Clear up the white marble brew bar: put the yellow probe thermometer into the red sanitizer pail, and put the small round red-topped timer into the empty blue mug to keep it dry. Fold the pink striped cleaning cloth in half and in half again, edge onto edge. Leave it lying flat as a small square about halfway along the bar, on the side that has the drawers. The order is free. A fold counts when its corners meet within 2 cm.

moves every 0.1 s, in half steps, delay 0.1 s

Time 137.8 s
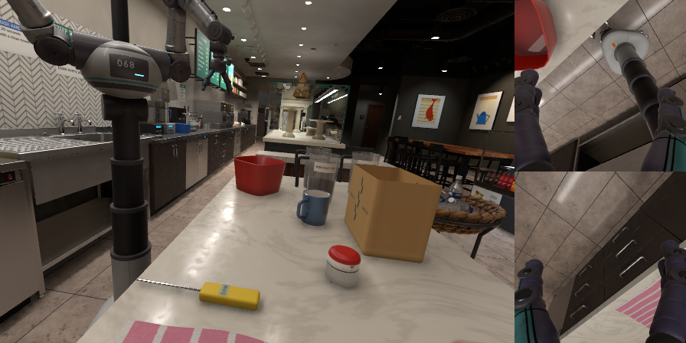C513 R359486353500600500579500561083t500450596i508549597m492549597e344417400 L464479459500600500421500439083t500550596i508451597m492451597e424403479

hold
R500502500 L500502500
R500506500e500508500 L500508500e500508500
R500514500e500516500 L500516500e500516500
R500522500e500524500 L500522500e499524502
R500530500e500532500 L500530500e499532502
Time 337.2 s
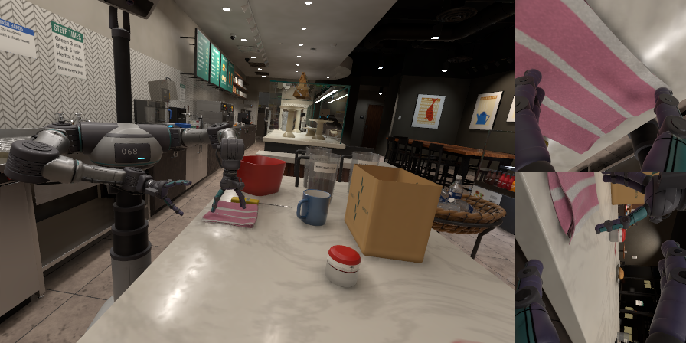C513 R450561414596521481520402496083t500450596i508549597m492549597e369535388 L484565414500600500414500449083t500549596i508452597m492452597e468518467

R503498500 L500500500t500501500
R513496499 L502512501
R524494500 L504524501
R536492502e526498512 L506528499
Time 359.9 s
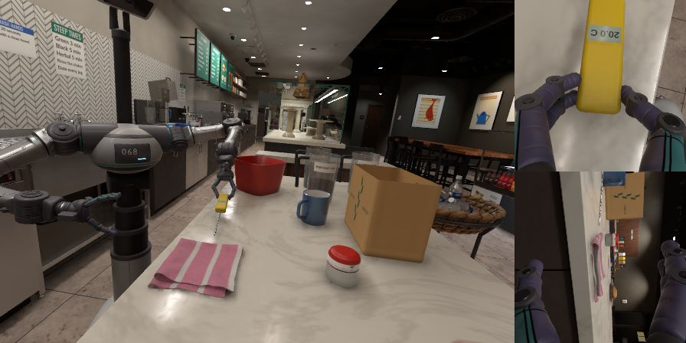C513 R416564387598511517511401502083t500450596i508549597m492549597e321550392 L477564435504579438400500495026t500518595i508481596m492481596e474513515

hold
hold
L501504496
L500512490497500500500
L498514486494498501500
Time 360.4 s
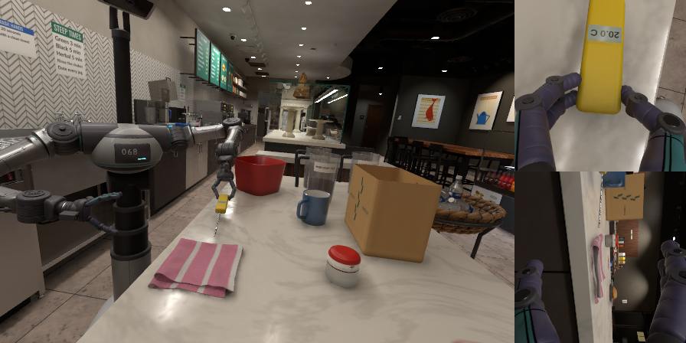C513 R416564387598511517511401502083t500450596i508549597m492549597e321550392 L477565434504578438400500495026t500518595i508481596m492481596e474513513

L498514486494498501500t500472485
L498512486496498499500
L499512487496498499500
L498508489
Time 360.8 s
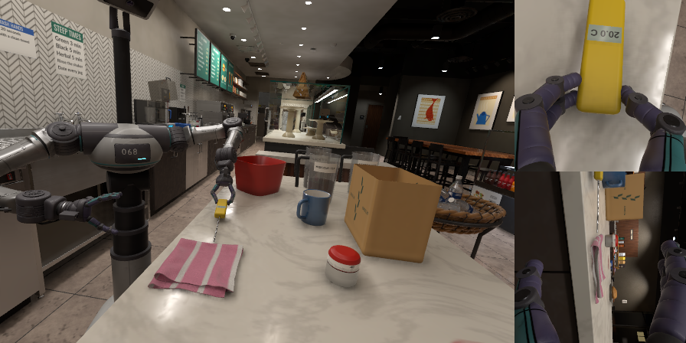C513 R416564387598511517511401502083t500450596i508549597m492549597e321550392 L477568431505576435400500493026t500518595i508481596m492481596e475514510

L497502488
L495498486
L496498485
L496500482
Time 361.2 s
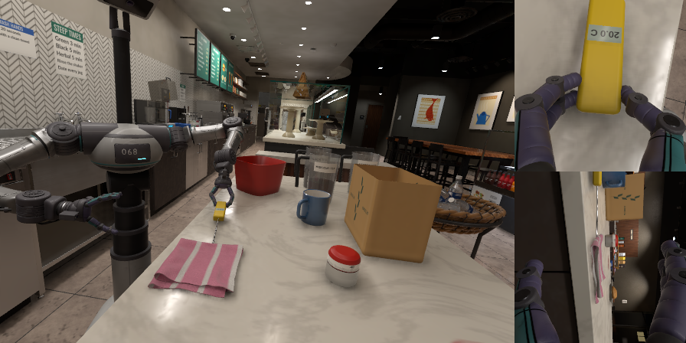C513 R416564387598511517511401502083t500450596i508549597m492549597e321550392 L476568428505576435400500493026t500518595i508481596m492481596e475513507

L496500482498498499500
L496498482
L495498484
L495500484
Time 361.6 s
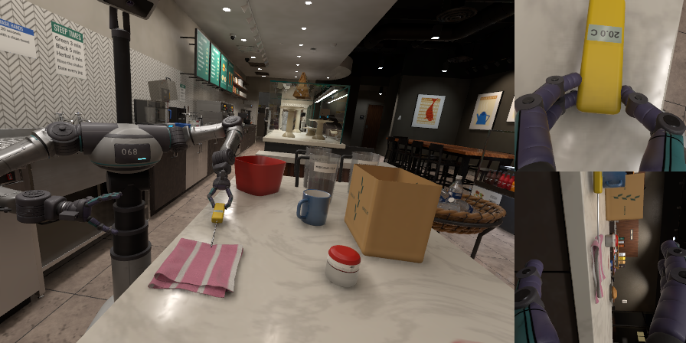C513 R416564387598511517511401502083t500450596i508549597m492549597e321550392 L475568424506575435400500492026t500518595i508481596m492481596e475512502

L497500483
L496498482500498500500
L496498482
L498500486
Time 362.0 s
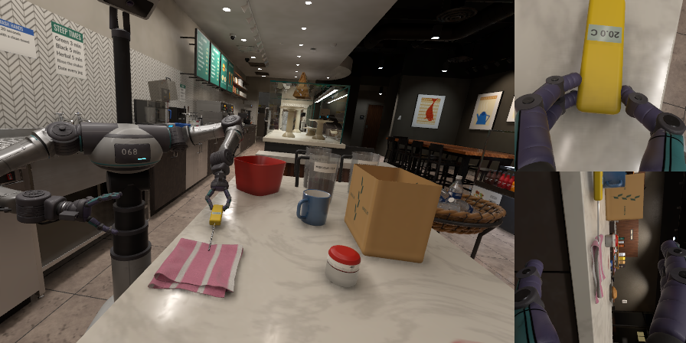C513 R416564387598511517511401502083t500450596i508549597m492549597e321550392 L475568421506575435400500491026t500518595i508481596m492481596e475511499

L498498489
hold
hold
hold
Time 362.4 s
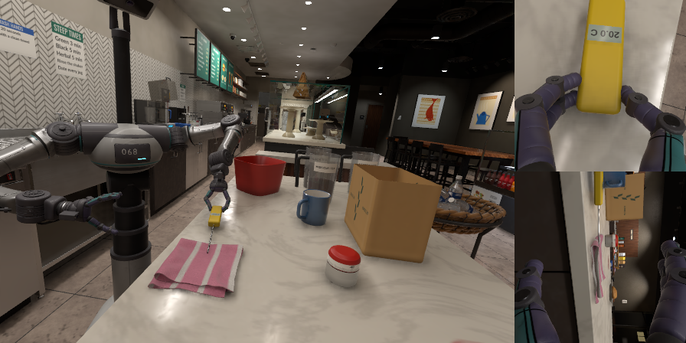C513 R416564387598511517511401502083t500450596i508549597m492549597e321550392 L474568419506575435400501491026t500518595i508481596m492481596e475511496

L500500510
L501500518
L503500527
L504500532497502500500
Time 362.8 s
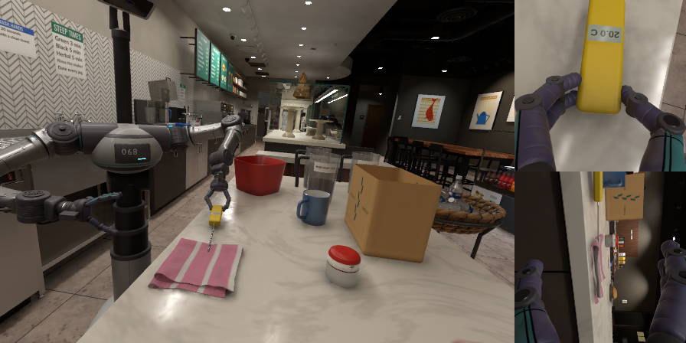C513 R416564387598511517511401502083t500450596i508549597m492549597e321550392 L475568422506575435400500491026t500518595i508481596m492481596e475511500

L504500535
L505500534
L506504529500502500500
L506504522
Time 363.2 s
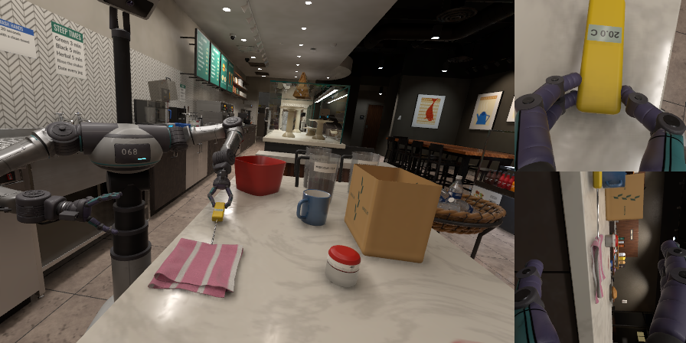C513 R416564387598511517511401502083t500450596i508549597m492549597e321550392 L475569428505575434400500492026t500518595i508481596m492481596e475513506

L505504516
L503504510
L502504504
hold
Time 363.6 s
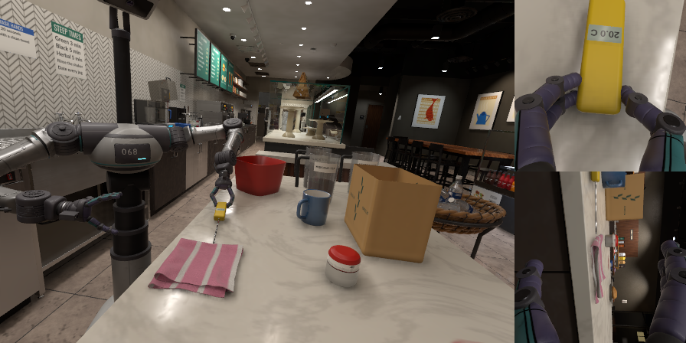C513 R416564387598511517511401502083t500450596i508549597m492549597e321550392 L476570431505575434400500493026t500518595i508481596m492481596e475514510

Lt500472486i500526487m500526488
hold
hold
L500498497
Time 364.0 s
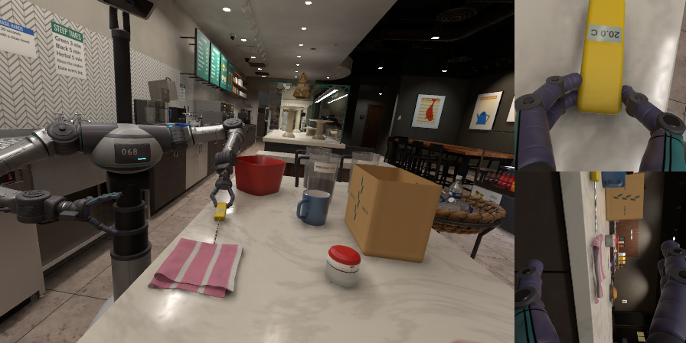C513 R416564387598511517511401502083t500450596i508549597m492549597e321550392 L477570431505575434400500493026t500519595i508482596m492482596e475514510

L499498492
L498498486
L497498483
L496498482
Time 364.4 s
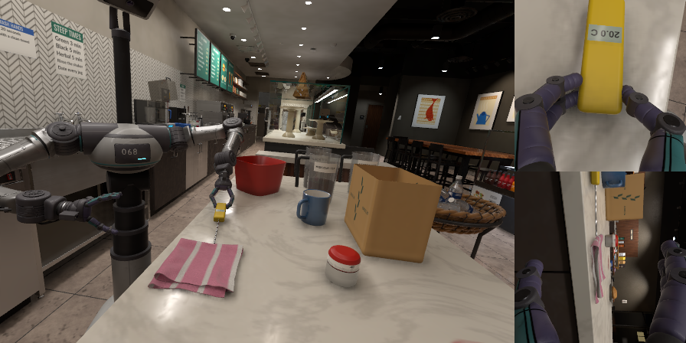C513 R416564387598511517511401502083t500450596i508549597m492549597e321550392 L476570429505575434400500493026t500519596i508482596m492482596e475514508

L496500482
L497500483
L497498483
L497498483
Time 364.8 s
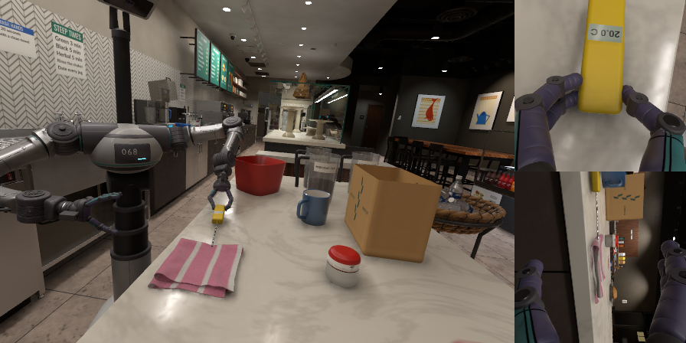C513 R416564387598511517511401502083t500450596i508549597m492549597e321550392 L476570425505575434400500493026t500519596i508482596m492482596e476512503

L497500483
L498500486
L498498489
L499498494498500499500
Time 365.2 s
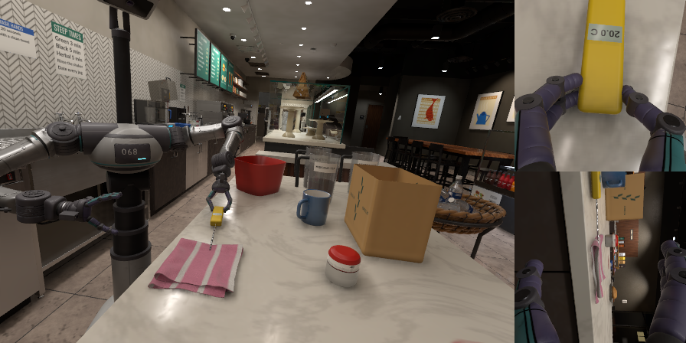C513 R416564387598511517511401502083t500450596i508549597m492549597e321550392 L475570422505575434400500493026t500519596i508482596m492482596e476512500

hold
hold
hold
L500488497505502494500
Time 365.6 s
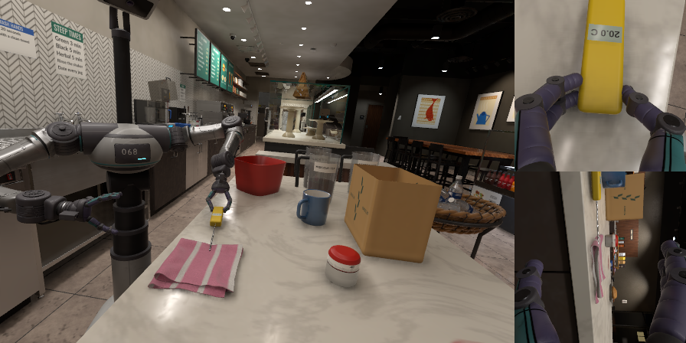C513 R416564387598511517511401502083t500450596i508549597m492549597e321550392 L475570421505574433400501493026t500519596i508482596m492482596e476512499

L501474496508504486500
L504462495510506480500
L504458495513506475500
L502466494514506473500
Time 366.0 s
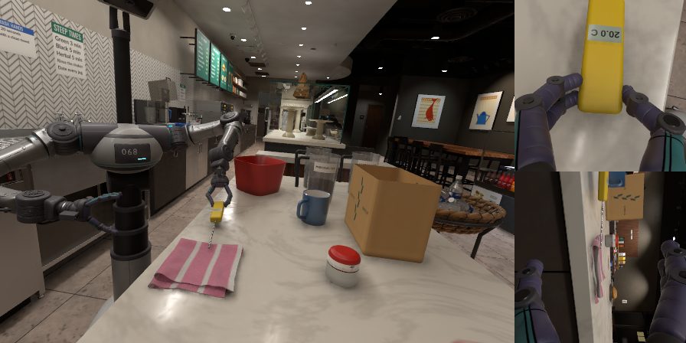C513 R416564387598511517511401502083t500450596i508549597m492549597e321550392 L476564421511577438401512497026t500519596i508482596m492482596e474508498

L501476496513508472500
L502484497508510469500
L501488498500510466500e496494492
L501492498497510463500e501502496
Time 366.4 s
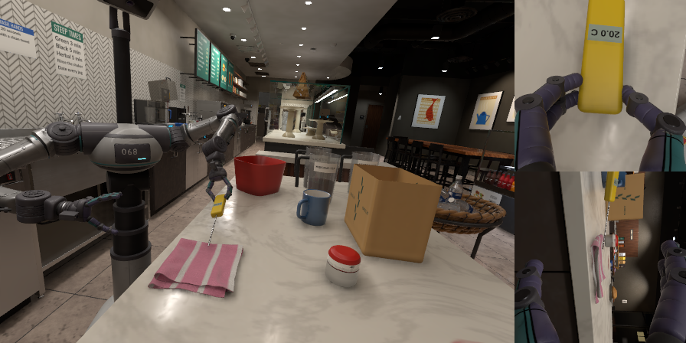C513 R416564387598511517511401502083t500450596i508549597m492549597e321550392 L476559420527577443407536505026t500519596i508482596m492482596e471502494

L504492498496512462500
L505494496496512462500
L505496496497512463500t500471484i500524488m500524489
L506500495497512463500
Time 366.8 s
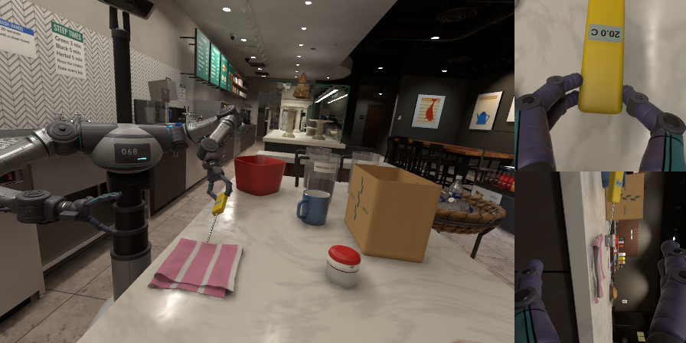C513 R416564387598511517511401502083t500450596i508549597m492549597e321550392 L478558419542566438421561511026t500519596i508482596m492482596e472503493

L506502495496512462500
L507502498496512462500
L507504498497510463500
L505504496497510463500
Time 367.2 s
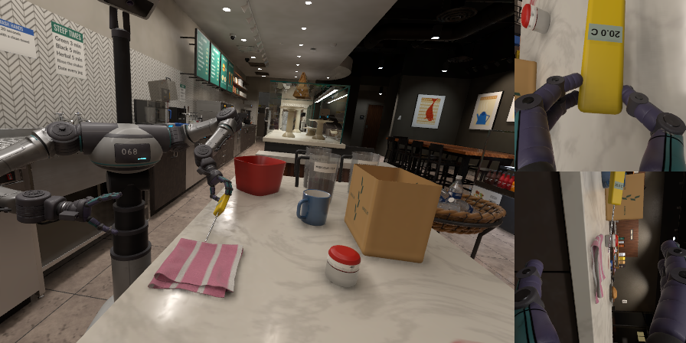C513 R416564387598511517511401502083t500450596i508549597m492549597e321550392 L479558418552553433439578515026t500519596i508482596m492482596e472504491

L505504496496512462500
L506504499496512462500
L506504499497512463500
L504504498497512463500
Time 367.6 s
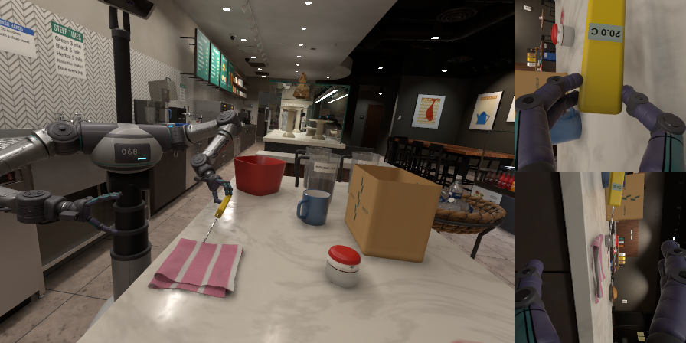C513 R416564387598511517511401502083t500450596i508549597m492549597e321550392 L481559417559534427468593518026t500519596i508482596m492482596e473508487

L504504498497510463500
L504502498496510468500e503518490
L504500498498508476500
L503500500498504486500
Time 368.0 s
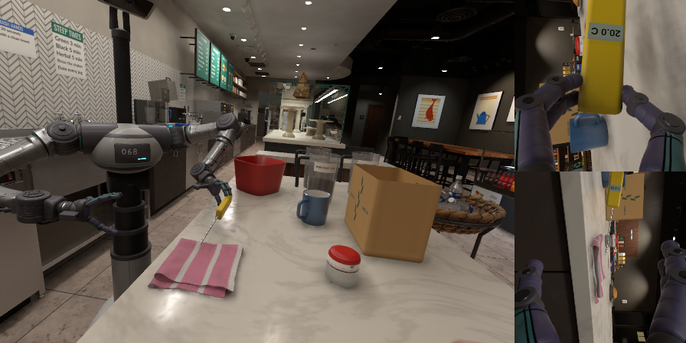C513 R416564387598511517511401502083t500450596i508549597m492549597e321550392 L482560417560519422491598518026t500519596i508482596m492482596e474511485

hold
L500500500
hold
hold
L500502500504496498500
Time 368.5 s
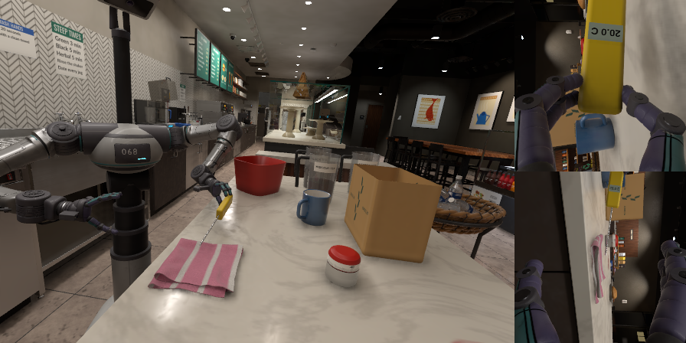C513 R416564387598511517511401502083t500450596i508549597m492549597e321550392 L482560417560518422494598517026t500519596i508482596m492482596e473512484

L500506497507494498500
L499506494510492497500
L501506496510492497500
L500504497508496499500
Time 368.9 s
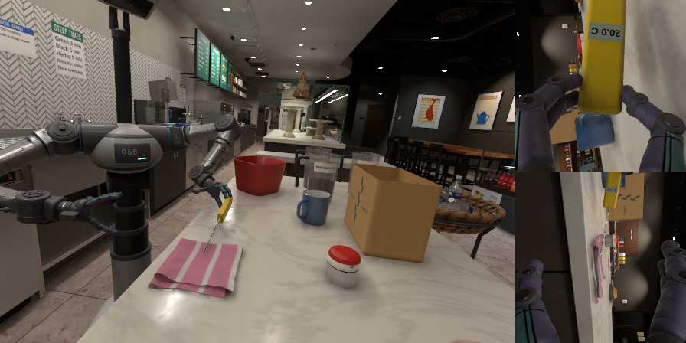C513 R416564387598511517511401502083t500450596i508549597m492549597e321550392 L482561416565521427495597523026t500519596i508482596m492482596e472511481

L500504497508498499500
L499502494508500499500
L499502494508500499500
L498502493506500499500
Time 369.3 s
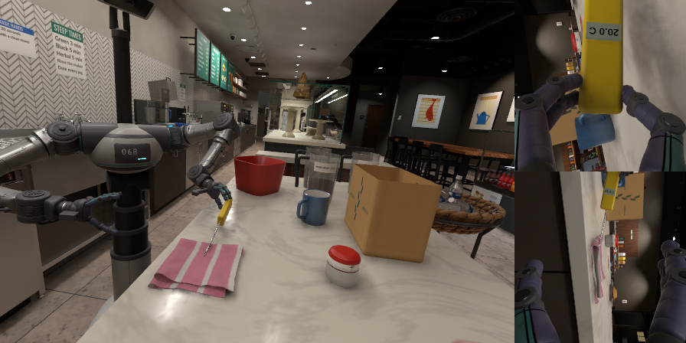C513 R416564387598511517511401502083t500450596i508549597m492549597e321550392 L482562415565525428495596529026t500519596i508482595m492482595e471510479

L499500492
L498500489503500500500
L496500485
L497500483
